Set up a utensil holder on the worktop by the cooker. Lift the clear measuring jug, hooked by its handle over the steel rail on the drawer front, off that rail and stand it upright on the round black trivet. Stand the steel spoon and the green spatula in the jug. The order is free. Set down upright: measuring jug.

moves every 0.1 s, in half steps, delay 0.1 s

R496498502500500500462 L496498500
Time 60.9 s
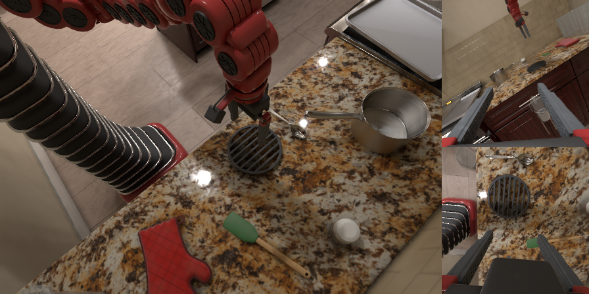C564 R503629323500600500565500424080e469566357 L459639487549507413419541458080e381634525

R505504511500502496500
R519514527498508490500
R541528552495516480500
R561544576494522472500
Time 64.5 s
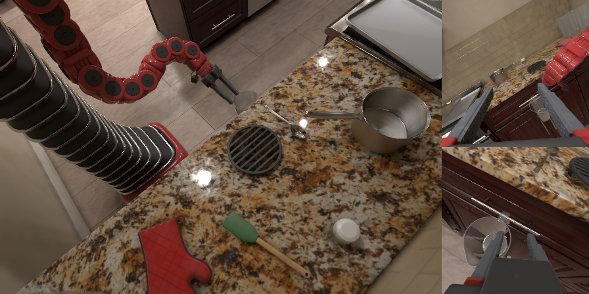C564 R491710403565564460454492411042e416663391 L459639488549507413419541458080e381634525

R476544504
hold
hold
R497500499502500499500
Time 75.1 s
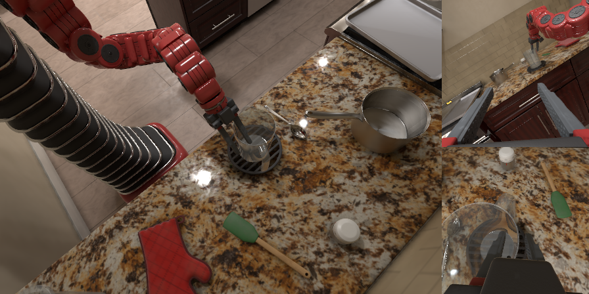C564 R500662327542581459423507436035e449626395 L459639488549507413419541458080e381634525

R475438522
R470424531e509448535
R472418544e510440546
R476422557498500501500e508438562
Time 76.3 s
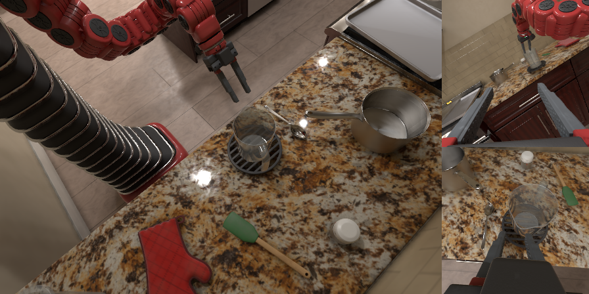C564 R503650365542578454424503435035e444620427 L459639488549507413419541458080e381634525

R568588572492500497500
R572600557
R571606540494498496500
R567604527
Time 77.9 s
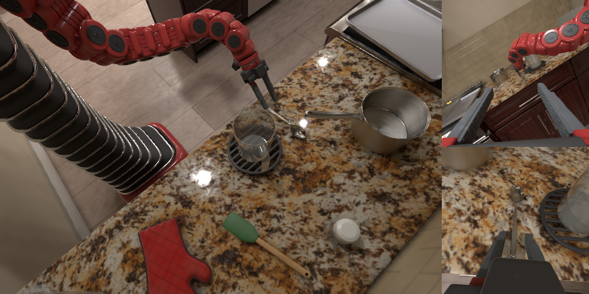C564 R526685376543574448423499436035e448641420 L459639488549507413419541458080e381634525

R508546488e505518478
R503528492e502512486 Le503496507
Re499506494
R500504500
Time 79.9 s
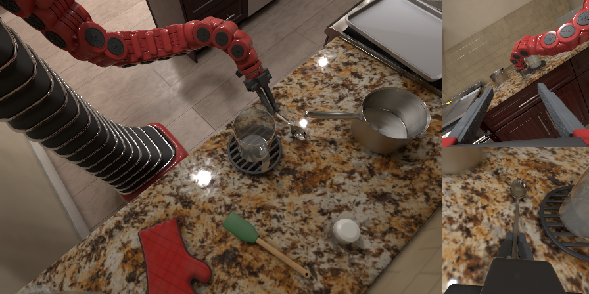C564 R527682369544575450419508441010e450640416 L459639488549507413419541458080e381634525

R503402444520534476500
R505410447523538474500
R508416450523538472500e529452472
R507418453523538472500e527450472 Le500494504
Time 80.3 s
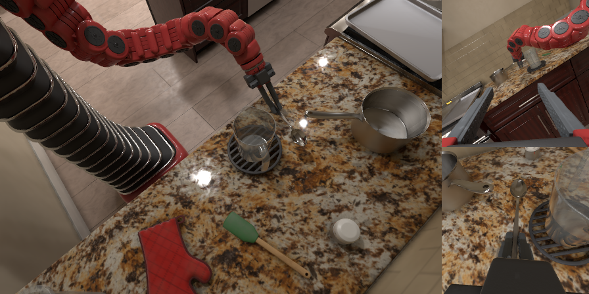C564 R528668361544575450412525459010e454633412 L459639488549507413419541458080e381633525

R508418455523538472500
R506418455524536471500
R507420457524536471500
R508420455524536471500
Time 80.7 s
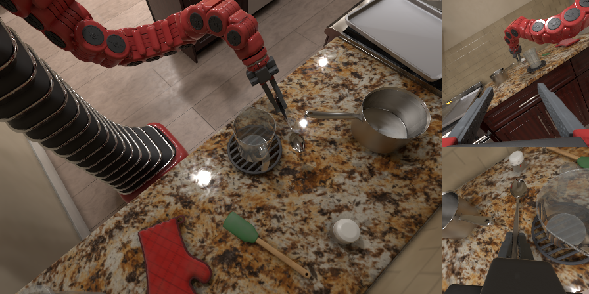C564 R530657355545574451411540479010e457627408 L459639488549507413419541458080e381633525

R508420455523536472500
R505422458523536472500
R503424459523536472500
R500428465524536471500
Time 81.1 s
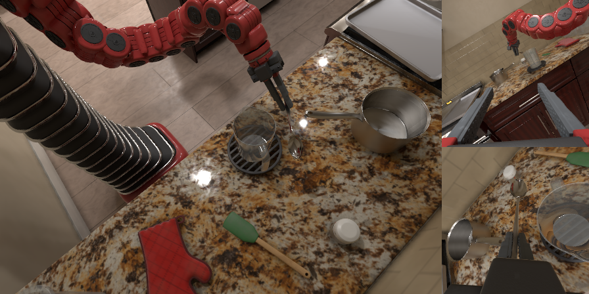C564 R531644347547574451417556505010e462618401 L459639488549507413419541458080e381633525

R497432469525536473500
R494438472525536473500
R493440475525536473500
R490444478525536473500
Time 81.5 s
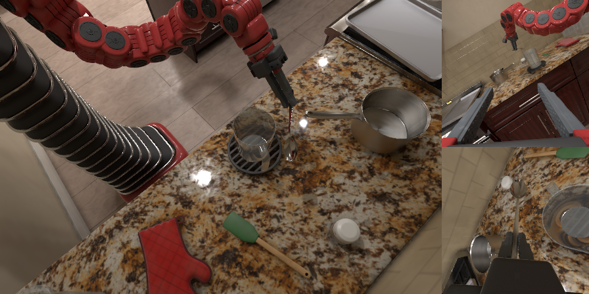C564 R531634342548573452430565529010e464612396 L459639488549507413419541458080e381633526

R485448482526536475500
R483452486526536475500
R481454491528536474500
R478458495528536474500e497468497
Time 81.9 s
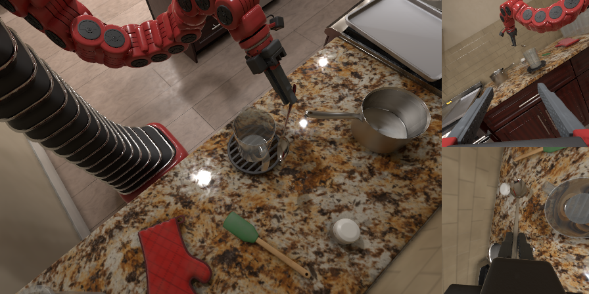C564 R529627340549574453447568551010e465608393 L459639488549507413419541458080e381633526

R475462498528534474500e491470504
R473464499528534474500e486470508
R471466500528534474500
R469470503528536474500
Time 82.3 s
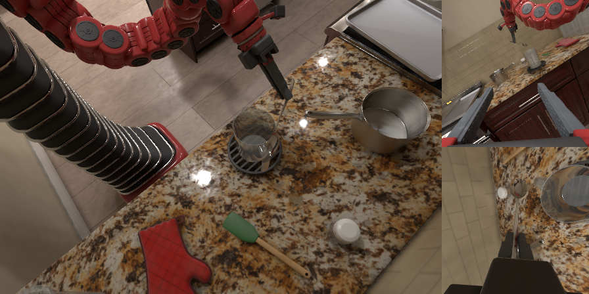C564 R526621340551574455468564570010e463603394 L459639488549507413419541458080e381633526

R467474509529536476500
R466478511529534476500
R465478514529534476500e486486528
R463482515529532476500e481482531
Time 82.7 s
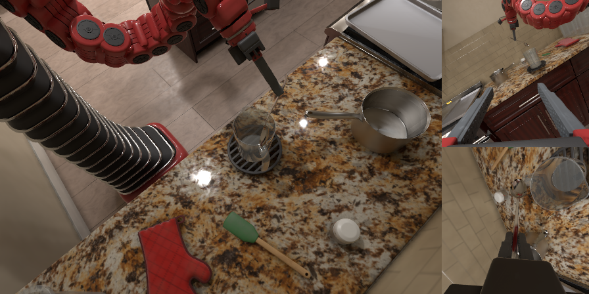C564 R521618341553573457491555583010e462601397 L459639488549507413419541458080e381633526

R462486517527532477500
R465488516522526481500
R473490512518522485500
R482494508
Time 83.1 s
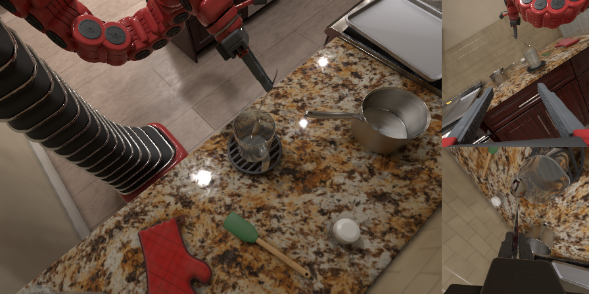C564 R516616344555573459510543590010e459599402 L459639488549507413419541458080e381633526

R490496502505508496500
hold
hold
hold
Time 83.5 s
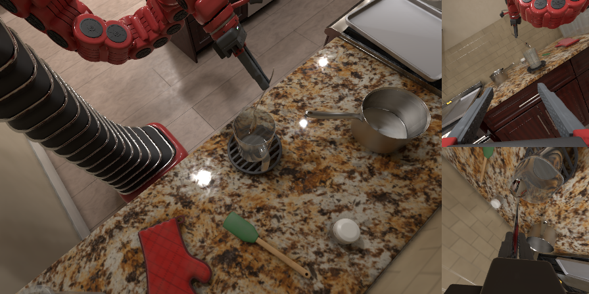C564 R515616344555573459514541590010e459599403 L459639488549507413419541458080e381633525

R495520498504502498500
R496546495505504498500
R493582490508510494500
R493608485510514493500
R493624484511516491500
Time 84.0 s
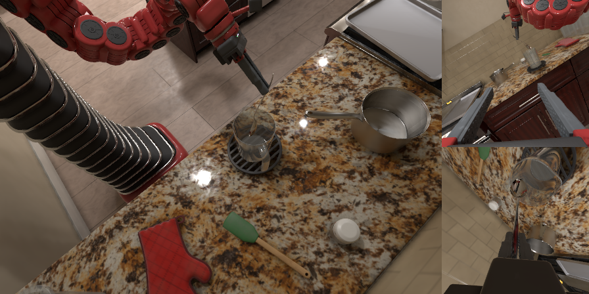C564 R515624343555573460517538591010e456606403 L459639488549507413419541458080e381633526

R491632484511516491500
R492618486509514491500e470590501
R491600489508512494500e474586492
R492576493506510495500e481568491
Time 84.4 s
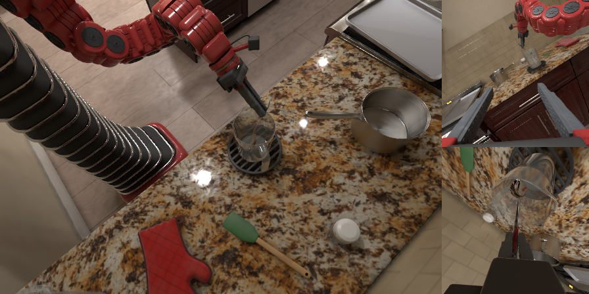C564 R514644341555573459526531591010e452620403 L459639488549507413419541458080e381633526

R495554494505506496500e485548491
R497532497503504497500
hold
hold
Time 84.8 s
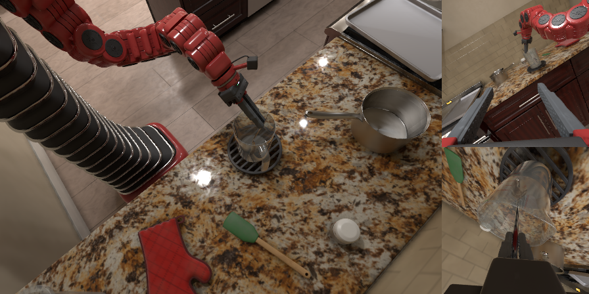C564 R514653340555573459530528591010e449626402 L459639488549507413419541458080e381633526

hold
hold
R497500499503500501515
hold
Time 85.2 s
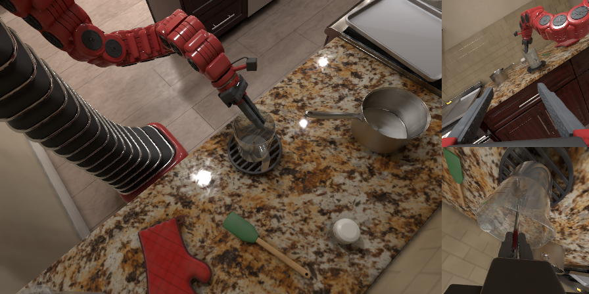C564 R514653340555573459530529591010e449626402 L459639488549507413419541458080e381633526

hold
hold
hold
hold
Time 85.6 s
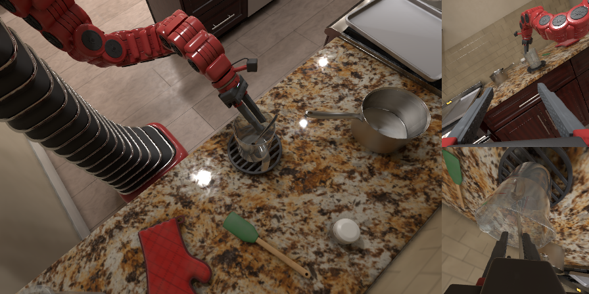C564 R514654340555573460530528591025e450626402 L459639488549507413419541458080e381633526

hold
R486480508
R473460517
R458438528501502497500e498464538
R450426525503504497500e498446543
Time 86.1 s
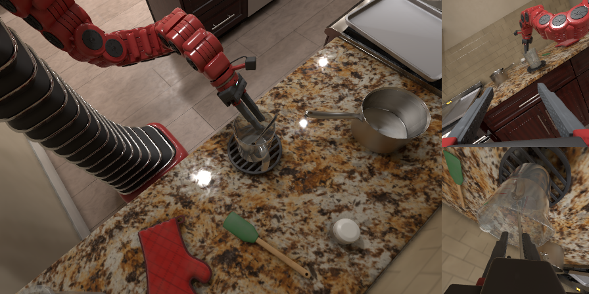C564 R512650341555573460530528591025e449624404 L459639488549507413419541458080e381633526

R448436486506508495500e503446507
R451454436508512494500e509456463
R461478386510516493500
R471498359511518491500
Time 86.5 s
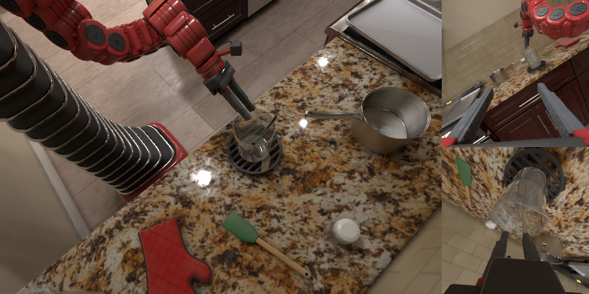C564 R504641338556572459534524591025e450616402 L459639488549507413419541458080e381633526

R481522353513516490500e500516368 Le502498504
R488540354512516488500e489536364 Le502498504
R497556358510514489500e481548366 Le502498504
R502568365510514489500e473560367
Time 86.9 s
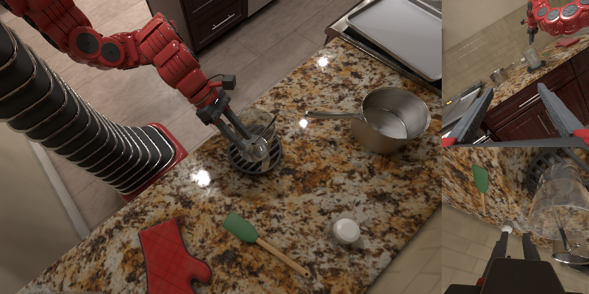C564 R502645316555573459544517588025e450620381 L459639488549507413419541458080e380633526

R507578370510514489500e468560372 Le502498504
R508584373510512489500
R512590376509512487500
R513590378509512487500
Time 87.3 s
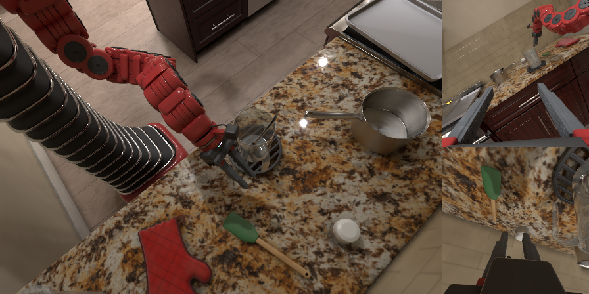C564 R504657294555572458551510585025e445628360 L459639488549507413419541458080e381633526

R512590382509512487500
R511586389508510488500
R506574407508510490500
R502560427
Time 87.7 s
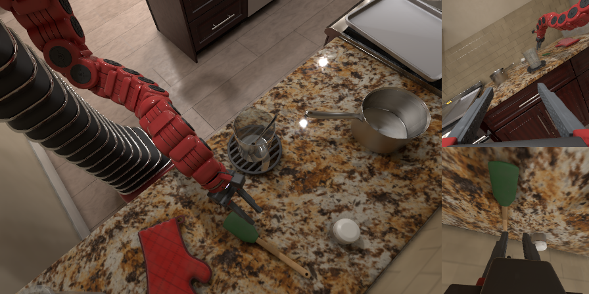C564 R507672276556572458557504582025e438632340 L459639488549507413419541458080e381633526

R498534457
R497516479502502495500
hold
R498500501
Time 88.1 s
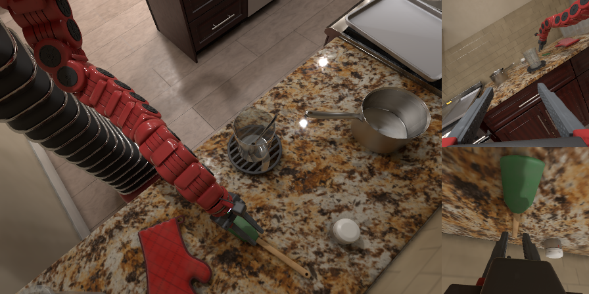C564 R507677268556571458559500581025e435632334 L459639487549507413419541458080e381633526

hold
hold
R487510506499498498540
R476522515499498498540
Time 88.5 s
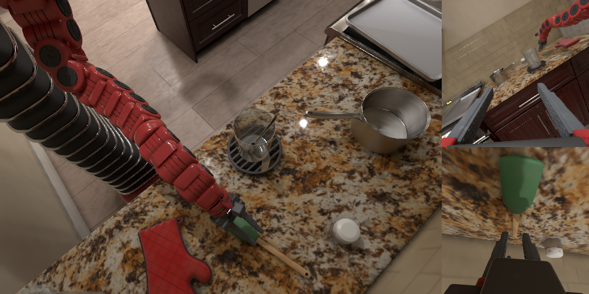C564 R507678268557571458559500581025e435633334 L459639487549507413419541458080e381633526

R466534522500498500540
R463538525500498500536
R466542522500498500500
R473544519
